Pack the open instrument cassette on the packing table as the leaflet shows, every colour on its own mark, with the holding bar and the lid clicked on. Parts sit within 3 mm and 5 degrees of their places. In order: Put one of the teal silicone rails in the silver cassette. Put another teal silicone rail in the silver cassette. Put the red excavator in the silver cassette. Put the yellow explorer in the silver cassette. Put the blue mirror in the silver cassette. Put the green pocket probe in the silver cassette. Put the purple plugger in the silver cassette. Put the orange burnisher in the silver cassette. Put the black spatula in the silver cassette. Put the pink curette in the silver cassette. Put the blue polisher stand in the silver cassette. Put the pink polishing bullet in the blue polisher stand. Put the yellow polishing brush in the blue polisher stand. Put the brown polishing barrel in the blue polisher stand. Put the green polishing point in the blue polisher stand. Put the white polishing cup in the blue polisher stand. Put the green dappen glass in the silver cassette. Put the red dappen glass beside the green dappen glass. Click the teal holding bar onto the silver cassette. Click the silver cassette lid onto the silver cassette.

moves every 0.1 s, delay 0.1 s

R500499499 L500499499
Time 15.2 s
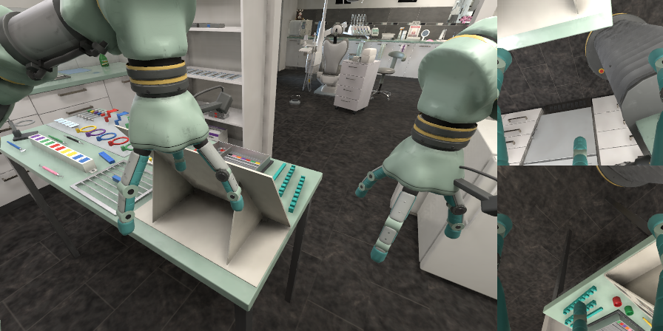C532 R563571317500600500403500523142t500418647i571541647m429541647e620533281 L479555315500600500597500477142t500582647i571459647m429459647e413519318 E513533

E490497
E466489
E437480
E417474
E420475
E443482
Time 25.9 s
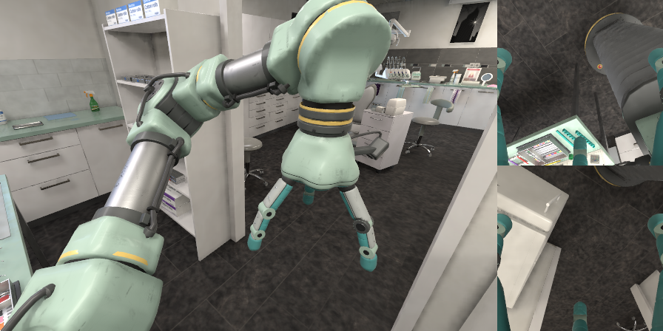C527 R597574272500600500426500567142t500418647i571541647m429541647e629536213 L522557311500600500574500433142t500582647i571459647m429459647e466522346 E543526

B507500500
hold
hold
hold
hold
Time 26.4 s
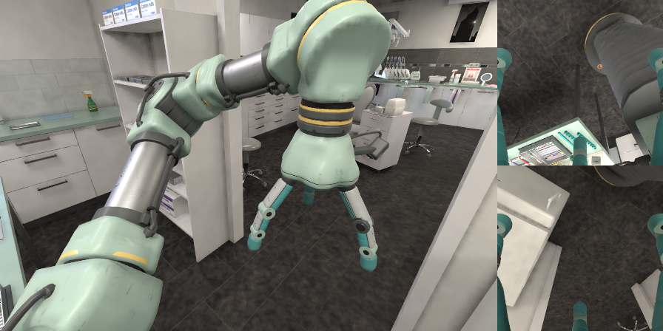C525 R596568274500600500428500569142t500418647i571541647m429541647e626530214 L522551315500600500572500431142t500582647i571459647m429459647e467516351 E543526

hold
hold
E507503
E529513
E557525
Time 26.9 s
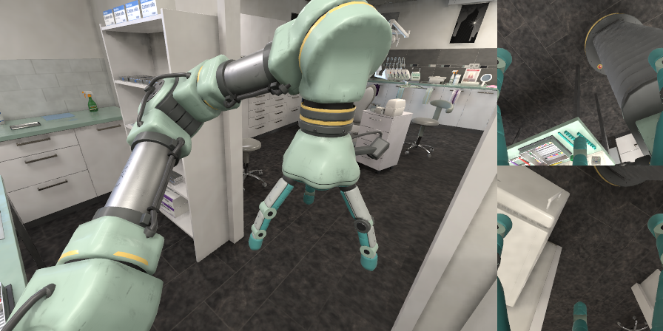C525 R596574275500600500427500569142t500418647i571541647m429541647e626536215 L522557316500600500573500431142t500582647i571459647m429459647e466522351 E543526

E577533
E575532
E552522
hold
hold
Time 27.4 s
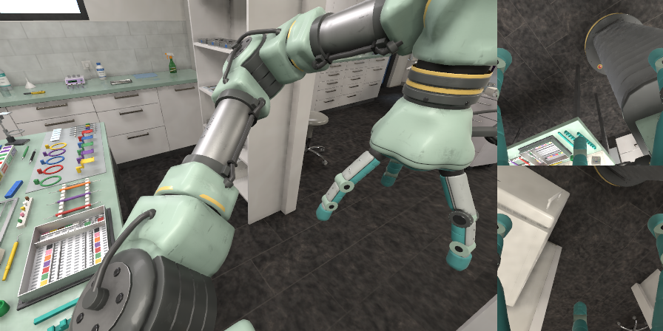C534 R607569242500600500450500586142t500418647i571541647m429541647e619531177 L547553303500600500551500414142t500582647i571459647m429459647e504517352 E561533

hold
hold
hold
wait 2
B502500503
B506500509
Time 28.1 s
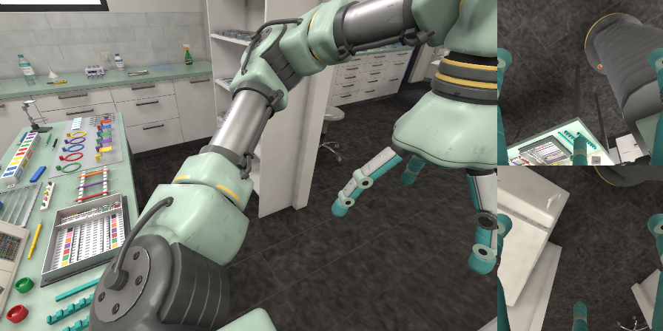C535 R607569236500600500455500589142t500418647i571541647m429541647e616531170 L552552300500600500545500411142t500582647i571459647m429459647e511517352 E563534

B511500516
B516500522
B520501528
B524501534
B528502540
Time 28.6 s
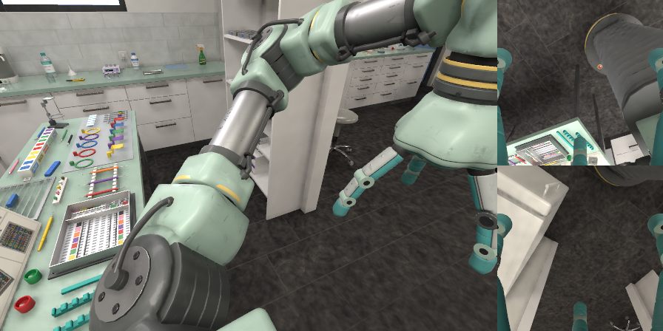C535 R607573243499600500454500589142t500418647i571541647m429541647e615535175 L551557306500600500546500411142t500582647i571459647m429459647e510521357 E563534

B533502546
B536502551
B540502556
B543503561
B547503566
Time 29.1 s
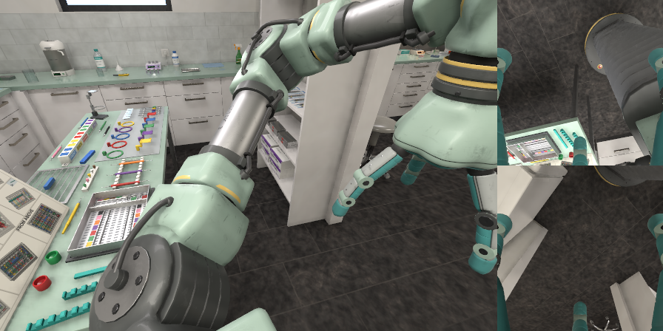C534 R605568241500600500452500588142t500418647i571541647m429541647e612530172 L547551303500600500548500412142t500582647i571459647m429459647e506516353 E563534

B549504570
B552504573
B554505576
B556505580
B558505583
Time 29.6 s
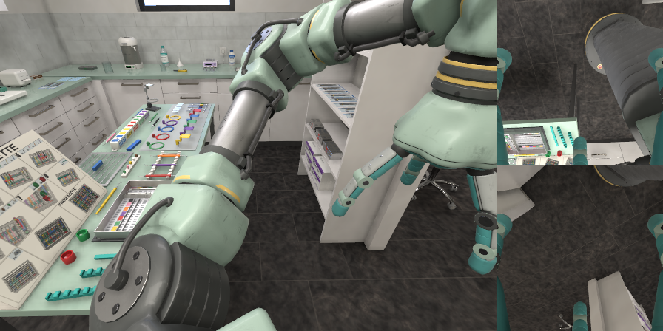C534 R610568239499600500455500589142t500418647i571541647m429541647e619530173 L554552302500600500545500411142t500582647i571459647m429459647e514516355 E563534

B559505584
B560505585
B561506587
B562506588
B562506588
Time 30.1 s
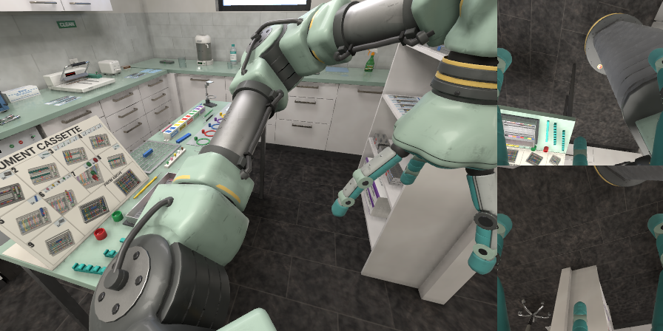C534 R614570245499600500452500588142t500418647i571541647m429541647e620532174 L556554307500600500548500412142t500582647i571459647m429459647e515518356 E563534

B561505587
B561505586
B560505585
B559505583
B556505581
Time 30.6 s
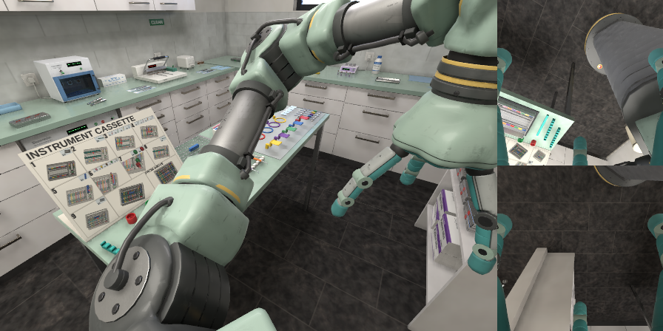C534 R609571244499600500452500588142t500418647i571541647m429541647e616533173 L552554306500600500548500412142t500582647i571459647m429459647e511519355 E563534

B555505578
B553505575
R497498500 B551504571
L498499500 B547503567
B544503563
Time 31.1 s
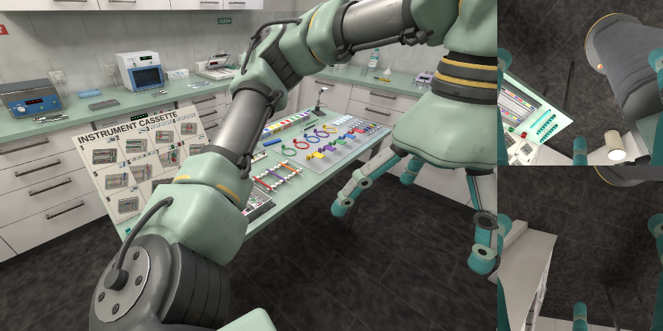C534 R603570246499600500453500588142t500418647i571541647m429541647e610532176 L546554309500600500547500412142t500582647i571459647m429459647e505518358 E563534

B541503559
B538503554
B534502548
B530501542
B526501537
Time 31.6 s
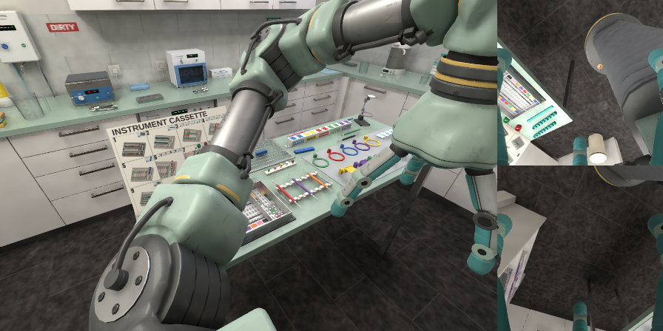C534 R607568241499600500453500588142t500418647i571541647m429541647e615530172 L550551304500600500547500412142t500582647i571459647m429459647e509516354 E563534

B522501531
B517501524
B512500518
B508500512
hold
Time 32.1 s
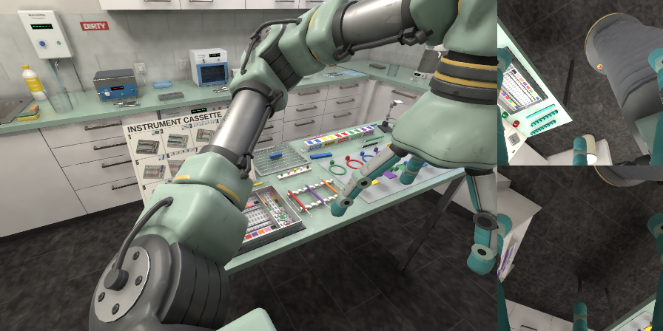C534 R606569238499600500455500589142t500418647i571541647m429541647e615531171 L551553302500600500545500411142t500582647i571459647m429459647e510517354 E563534

B502499504
B503498508
B507496517
B510494524
B512492532
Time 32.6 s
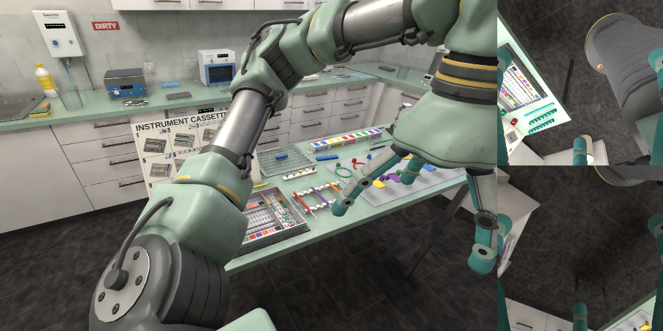C534 R607569238500600500455500589142t500418647i571541647m429541647e616531172 L551552302500600500545500411142t500582647i571459647m429459647e512517355 E563534

B515490538
B518489545
B521487552
B523486558
B525485564
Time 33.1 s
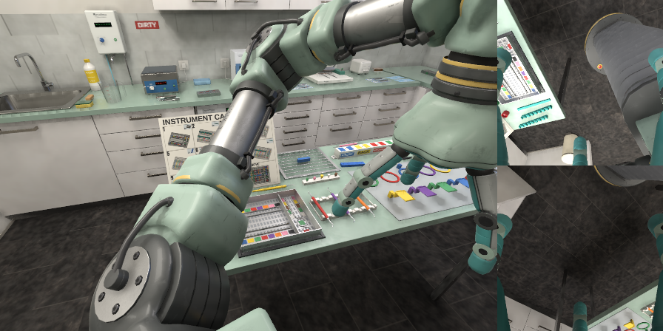C534 R608570243500600500452500588142t500418647i571541647m429541647e617532175 L551553305500600500548500412142t500582647i571459647m429459647e510518356 E563534

B528484569
B530482575
B532481579
B533481583
B535481585
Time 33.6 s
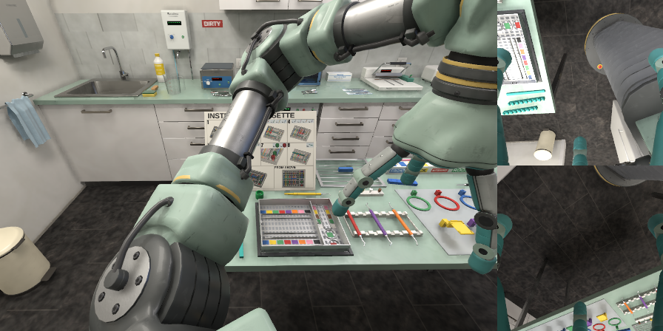C534 R610571243499600500451500587142t500418647i571541647m429541647e618533174 L551554305500600500549500413142t500582647i571459647m429459647e510519355 E563534

B536480588
B536479590
B537479592
B537479593
B538479593
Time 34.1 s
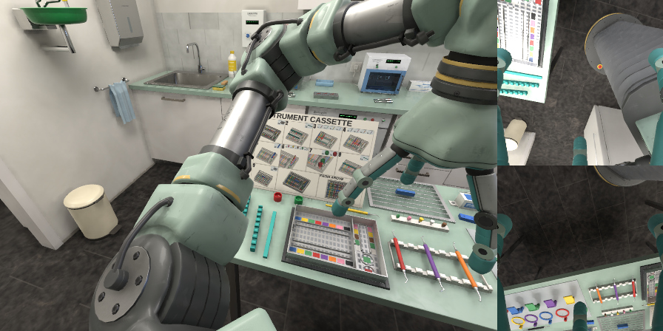C533 R609569244499600500452500588142t500418647i571541647m429541647e616531174 L551552305500600500548500413142t500582647i571459647m429459647e510517356 E563534

B537479592
B537479591
B536480590
B536480587
B534481584
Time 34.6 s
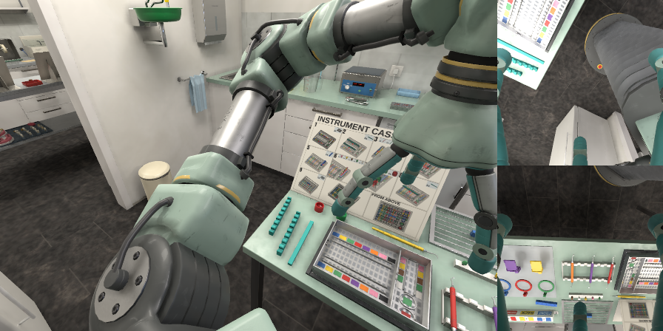C534 R608571239499600500452500587142t500418647i571541647m429541647e616533170 L550555301500600500549500413142t500582647i571459647m429459647e509519351 E563534

B532481581
B531482577
B529483572
B527484567
B524485561
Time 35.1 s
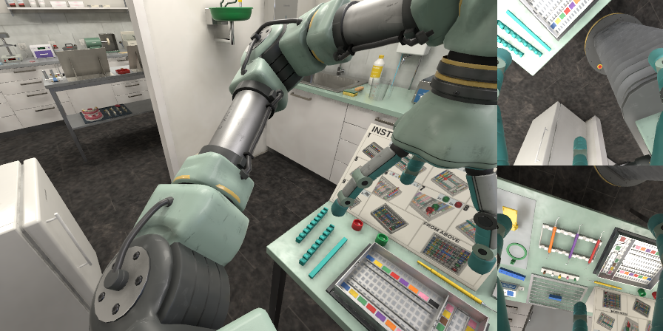C534 R605569237499600500456500590142t500418647i571541647m429541647e613531171 L551552301500600500544500410142t500582647i571459647m429459647e511517354 E563534

B522487555
B519488549
B517490543
B514491535
B511493528
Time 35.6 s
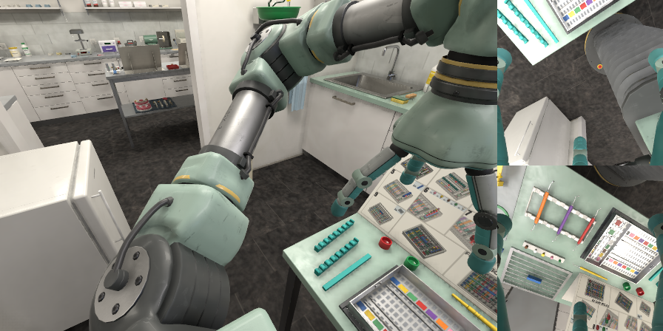C535 R607571242499600500454500589142t500418647i571541647m429541647e617533176 L550555305500600500546500411142t500582647i571459647m429459647e509519356 E563534

B508495521
B505497513
B502498506
hold
hold
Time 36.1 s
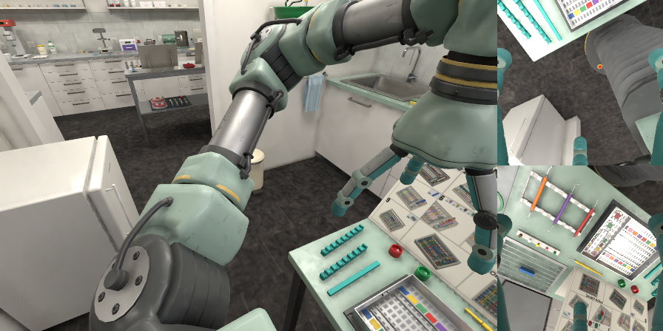C535 R606571235499600500454500589142t500418647i571541647m429541647e615533169 L549554298500600500546500411142t500582647i571459647m429459647e508519350 E563534

hold
hold
hold
E493501
E472503
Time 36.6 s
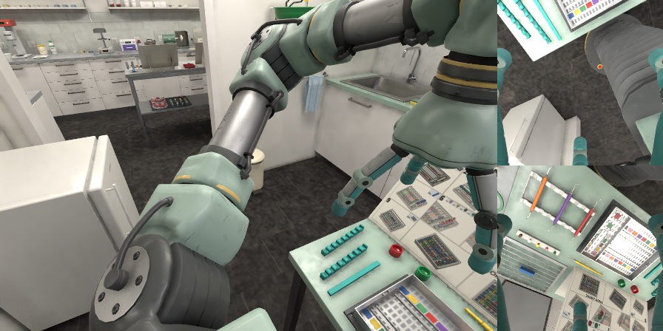C535 R606571235500600500454500589142t500418647i571541647m429541647e616533169 L550554298500600500546500411142t500582647i571459647m429459647e509519350 E563534

E440506
E404509
E374512
E354513
E347514
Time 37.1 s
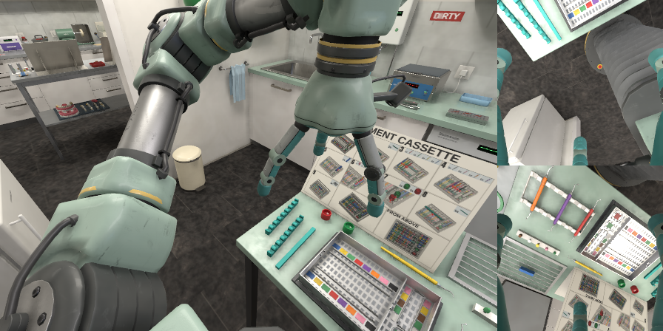C536 R599572269500600500430500571142t500418647i571541647m429541647e628534208 L527555312500600500570500429142t500582647i571459647m429459647e472520349 E545536

E354513
E375511
E408508
E445505
hold
